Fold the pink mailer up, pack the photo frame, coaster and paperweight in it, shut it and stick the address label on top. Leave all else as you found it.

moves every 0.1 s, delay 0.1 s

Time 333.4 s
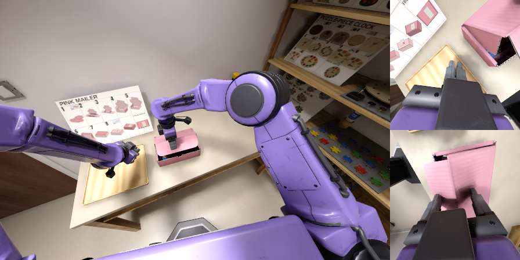C550 R474633341503600500468501595072e530536300 L432640334501582557576536446007e423518270

L497495500487512506500
L497496499487511505500
L498497499488511505500
L499497500488511505503
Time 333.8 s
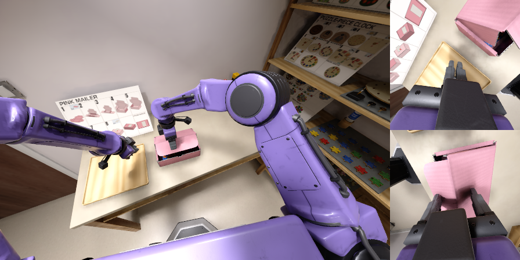C550 R474633341503600501468501595071e530536300 L431639334503591542564531429007e424517269

L499497500489510505503
L499497500490510505496
L500497500491509504500
L500497499491508504497
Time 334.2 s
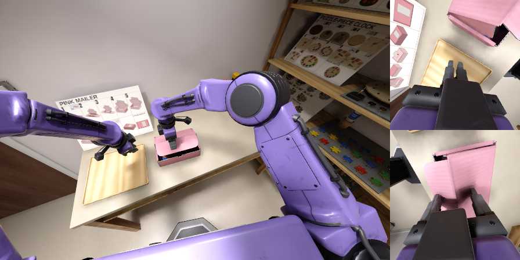C550 R474633341503600500468501595072e530536300 L430637333502596529552524418003e426517270

L500497499492507504500
L500497499493507503500
L500498500495504502500
hold
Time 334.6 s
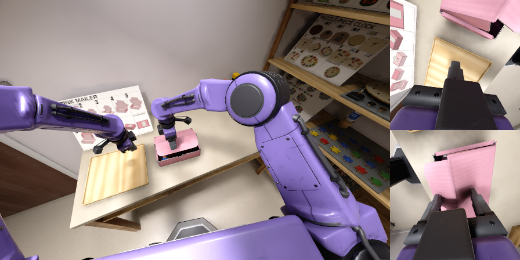C550 R474633341503600501468501595072e530536300 L430636332500598520543518411000e426518271

hold
L500501500500500500500
hold
L500500502
L500500510500501498500
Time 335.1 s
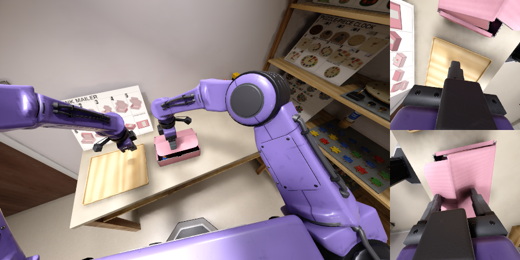C550 R474633341503600501468501595071e530536300 L430636332499598518542517411000e427518271

L500501520500503496500
L499502530500504493500
L499502537499505492500
L501502540499505491500
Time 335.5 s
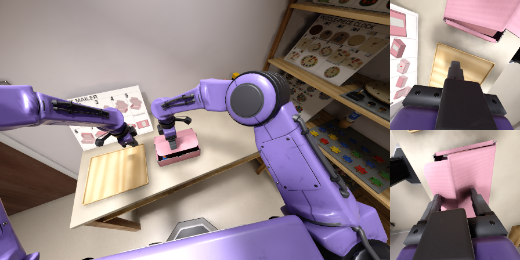C550 R474633341503600501468501595072e530536300 L429636341507598518539513409000e419524275

L506503540500506491500
L512504538500506490500
L518506536500506490500
L525510534500506490500
